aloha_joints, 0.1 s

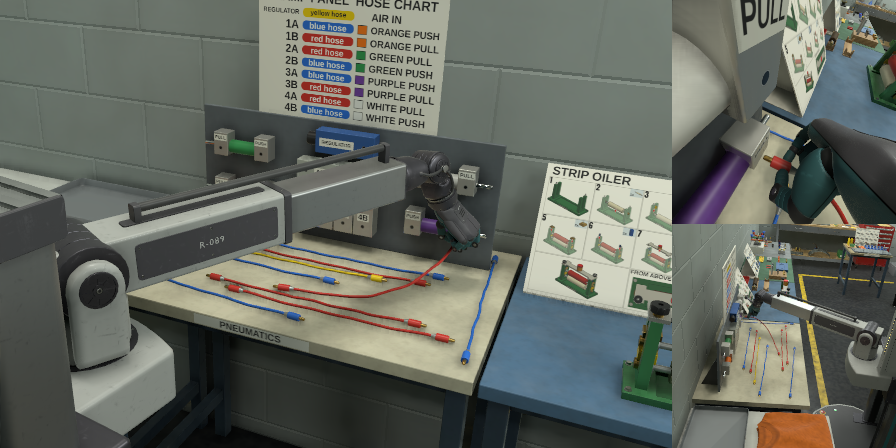R joints 21 92 263 -11 -67 71, 839 -302 81, 31 32 -90, 17 -94 -28, 0, tips 18 35 105, 19 59 104, 7 32 69, -8 29 64, -17 31 56. Torso joints 574. Base. Camera -561 -793 719, 80 46 -38, 51 -86 4
[0.361, 1.613, 0.263, -0.186, -1.161, 1.237, 0.00, 0.018, 0.035, 0.105, 0.019, 0.059, 0.104, 0.007, 0.032, 0.069, -0.008, 0.029, 0.064, -0.017, 0.031, 0.056, 0.574, 0.000, 0.000, 0.000]

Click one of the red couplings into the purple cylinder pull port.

[0.360, 1.611, 0.260, -0.189, -1.140, 1.261, 0.00, 0.019, 0.048, 0.097, 0.021, 0.046, 0.096, 0.007, 0.033, 0.069, -0.008, 0.029, 0.063, -0.016, 0.031, 0.057, 0.574, 0.000, 0.000, 0.000]
